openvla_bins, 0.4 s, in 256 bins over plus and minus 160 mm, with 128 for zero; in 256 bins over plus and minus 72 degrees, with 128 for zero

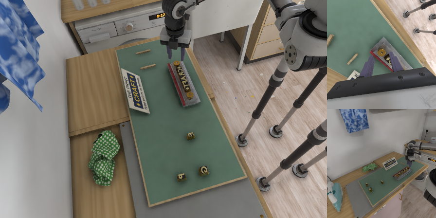R 53 -219 923, 8 53 84, 96 19 -21, 42. Base. Camera 1624, -8 -53 -84

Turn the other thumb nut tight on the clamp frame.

147 104 87 127 117 111 240 128 128 128
